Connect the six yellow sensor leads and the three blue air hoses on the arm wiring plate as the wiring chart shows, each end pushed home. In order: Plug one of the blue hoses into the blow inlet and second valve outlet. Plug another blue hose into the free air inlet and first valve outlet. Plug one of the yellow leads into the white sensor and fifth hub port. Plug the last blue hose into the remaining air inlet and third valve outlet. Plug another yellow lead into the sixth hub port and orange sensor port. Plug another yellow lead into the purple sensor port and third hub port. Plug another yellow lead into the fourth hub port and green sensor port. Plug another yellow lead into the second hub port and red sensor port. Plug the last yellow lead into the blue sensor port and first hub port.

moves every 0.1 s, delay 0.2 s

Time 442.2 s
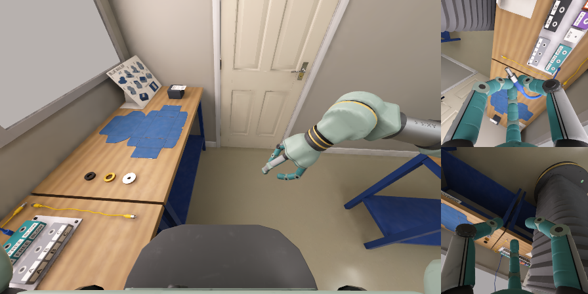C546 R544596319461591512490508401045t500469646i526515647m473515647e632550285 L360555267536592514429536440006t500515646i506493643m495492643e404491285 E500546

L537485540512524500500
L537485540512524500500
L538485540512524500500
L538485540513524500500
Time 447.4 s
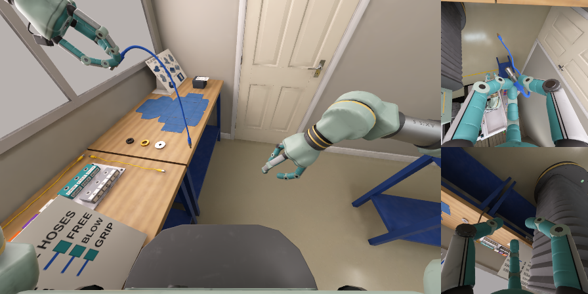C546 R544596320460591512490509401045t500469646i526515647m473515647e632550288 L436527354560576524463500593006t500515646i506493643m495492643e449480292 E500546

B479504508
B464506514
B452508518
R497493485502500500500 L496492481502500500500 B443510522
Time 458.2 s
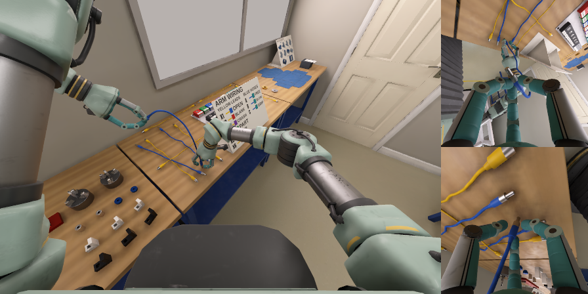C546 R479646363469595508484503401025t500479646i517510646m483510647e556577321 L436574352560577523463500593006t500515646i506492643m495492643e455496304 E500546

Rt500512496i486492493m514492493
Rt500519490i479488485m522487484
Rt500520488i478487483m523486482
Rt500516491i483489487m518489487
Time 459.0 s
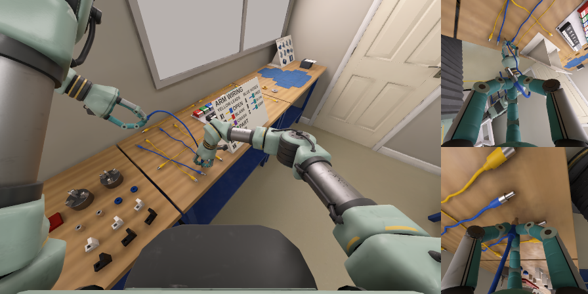C546 R479646363469595508484504401007t500485644i509505642m492506642e556577321 L436574352560577523463500593006t500515646i506492643m495492643e455496304 E500546

Rt500524485i474484477m525483478
Rt500524484i474484476m526483477
hold
hold
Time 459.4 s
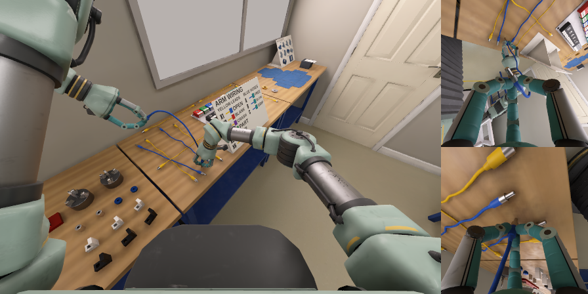C546 R479646363469595508484504401007t500485644i508505642m492506642e556577321 L436574352560577523463500593006t500515646i506492643m495492643e455496304 E500546

hold
hold
hold
Rm525482477
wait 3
R505494498 L500505500
R510487498500499499500i473483475m524481477 L500512501
R520476497500499498500 L498526502
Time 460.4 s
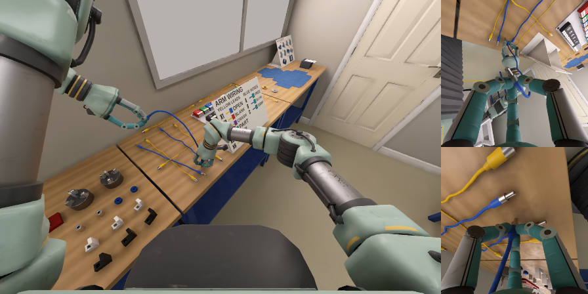C546 R479646363469595508484504401007t500485643i508505642m492506642e557577321 L436574352560577523463500593006t500515646i506492643m495492643e455496304 E500546

R528466497500499497500 L497538504
R538456496499499495500 L495552506
R544447496499498494500 L495562508e494552531
R546443496499498494500 L495567509e496559532
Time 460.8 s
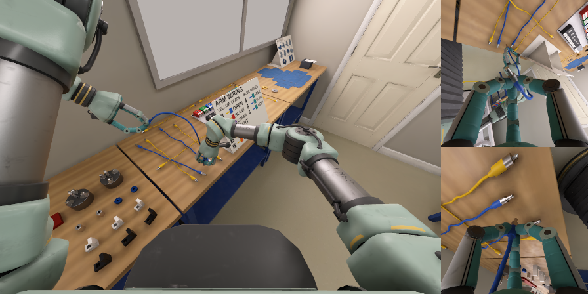C546 R486637362472596508485504401007t500485644i508505642m492506642e564570322 L435584353560577523463501593006t500515646i506492643m495492643e453502309 E500546

R544442496499498494500 L498568510
R535446497498498494500 L505563512
R525449499498499493500 L513559513
R511455502497499493500 L524552516
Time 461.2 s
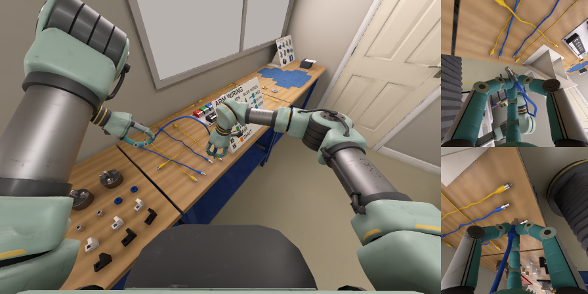C546 R498622361477597507487504401007t500485644i508505642m492506642e574557322 L434603356560577523464501593006t500515646i506492643m495492643e451520318 E500546

R501459504498500493500 L532548519
R493462506498500493500 L538544521
R489463507498501493500 L541542522
R487464507498501493500t500525484i474482476m524481478 L542541522
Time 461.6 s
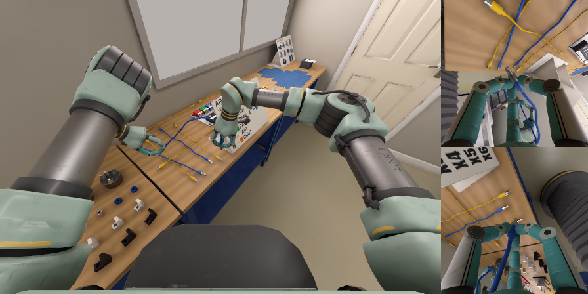C546 R502609362484599505488503401007t500485644i508505642m492505642e571546323 L441620362560577523464501593006t500515646i506492643m495492643e457534322 E500546

R487464507498501493500 L542540522
R487465507498500493500 L542540523
R487465507498500494500 L542540522
R487467507498500494500 L539538521
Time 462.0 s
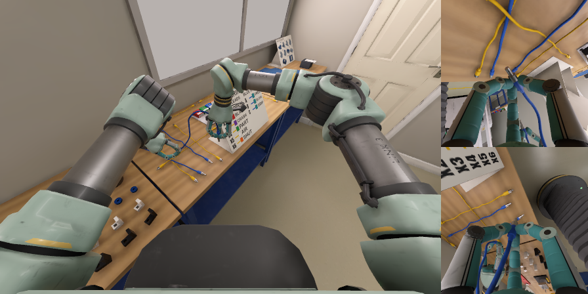C546 R499598365492600503487502401007t500485644i508505642m492505642e560537323 L454633369560577523464501593006t500515646i506492643m495492643e465546322 E500546

R489470506499500495500 L536534518
R491475504499501496500 L529527515
R494481502 L522519510
R497488501500500498500 L513511506
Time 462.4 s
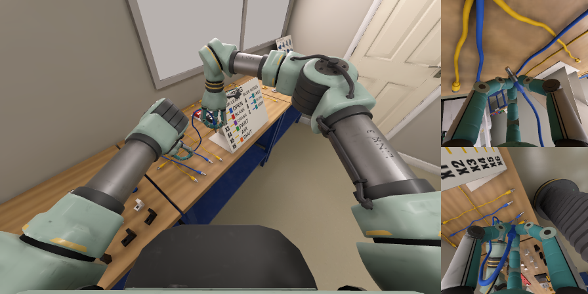C546 R495588368498600500487500401007t500485644i508505642m492505642e550530321 L467646377560577523464501593006t500515646i506492643m495492643e470558322 E500546

R499493499500500499500 Lt500479488i482514485m517514485
R500496499 Lt500487493i490509492m509509492
Rt500525483m523480478 Lt500503498i507500500m493499500
Lt500514501i519493504m481493504
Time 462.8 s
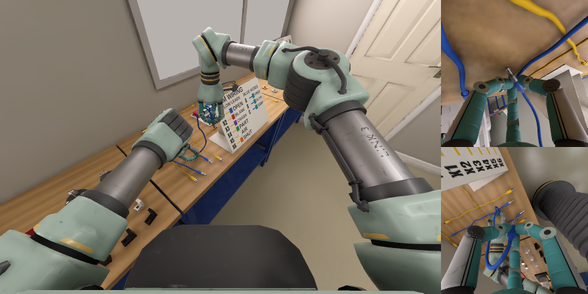C546 R494585368500600500487500401007t500485644i508505642m492505642e546529320 L469649379560577523463500593006t500515646i506492643m495492643e470561321 E500546

Lt500515501i522491504m480492504
Lt500513502i519492504m482493504
Lt500505500i508497501m492497501
Lt500501500i505498501
